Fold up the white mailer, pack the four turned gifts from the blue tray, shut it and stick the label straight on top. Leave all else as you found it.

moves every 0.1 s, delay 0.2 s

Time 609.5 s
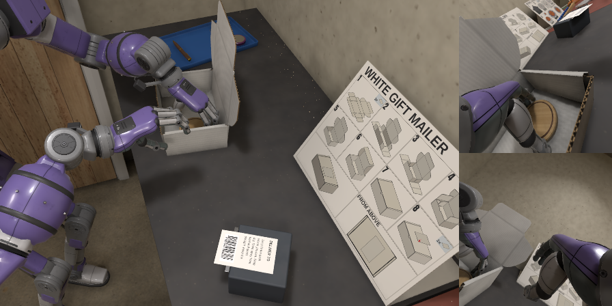C548 R465655411563571530564430531052t515513624i521581625m504580626r487581621e389655321 L472693457500600500407500537094t515505624i521396625m504397626r487402622e396669513

hold
hold
L500496500
L501478500
L501457501500500499500
L500445501500500494500
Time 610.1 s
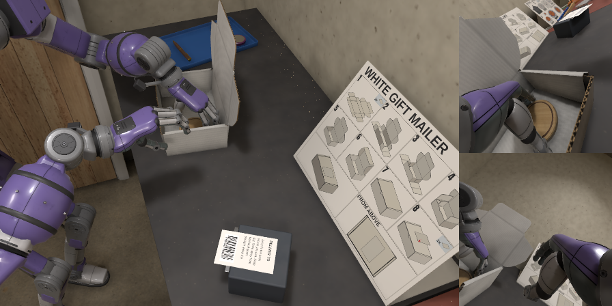C548 R465655411563571530564430531052t515513624i521581625m504580626r487581621e389655321 L472692457500600500407500537096t515509624i521397625m504397626r487397622e397669513

L497445503499499489500
L495459512498495489500
L494474524498490492500
L494490538498485495500
L494498545497482497500
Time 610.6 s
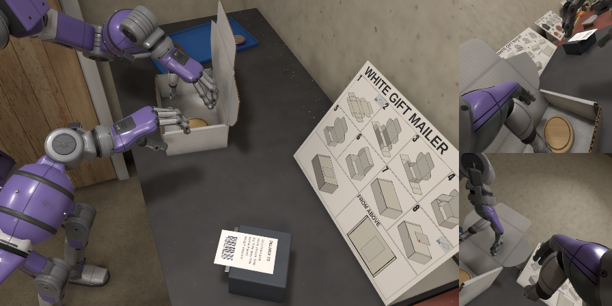C548 R465655411563571531564430531052t515513624i521581625m504580626r487581621e389655321 L472669459512599499407512535096t515509624i521397625m504397626r487396622e402664516

L492502548497481498500
L490502549497481498500e466503508
L490503548498481499500
L490504548498480499500
L491504548498480499500
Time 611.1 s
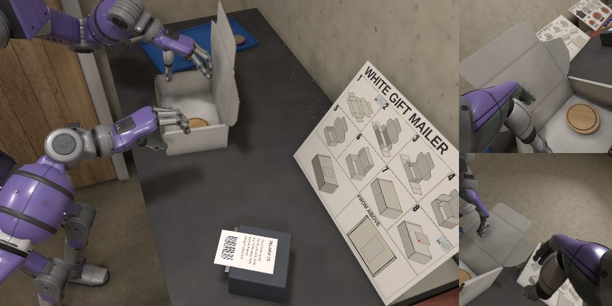C548 R465655411563571531564430531052t515513624i521581625m504580626r487581621e389655321 L468666481519598498402519505096t515509624i521397625m504397626r487396622e386664524

L491503548497480498500
L491503549497480498500
L492504549497481498500
L496503549498480499500
L503502545498480499500
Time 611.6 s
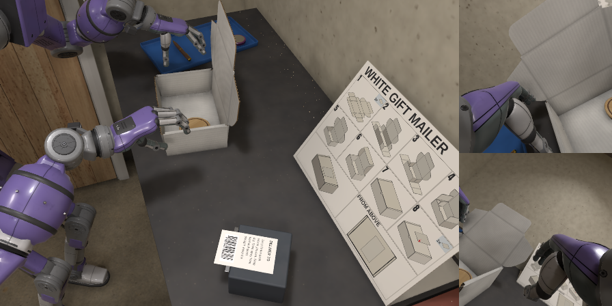C548 R465655411563571531564430531052t515513624i521581625m504580626r487581621e389655321 L464668505522597500407521470096t515509624i521397625m504397626r487396622e372667523

L515502540498480498500
L526503538497480498500
L533502537497481498500
L535500538498481498500
L535501538498480498500
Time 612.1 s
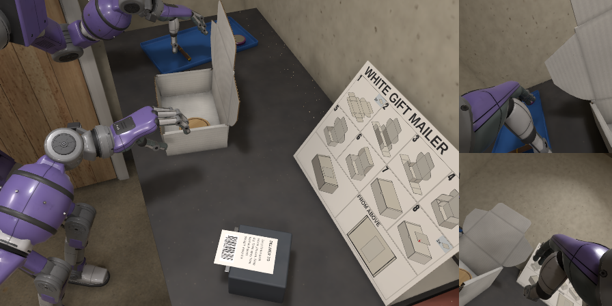C548 R465655411563571530564430531052t515513624i521581625m504580626r487581621e389655321 L468669528525597503424521439096t515509624i521397625m504397626r487396622e375668522

L535502538498480498500
L536502537498480498500
L535501535498481498500
L534501535498481498500
L532501536498481497500
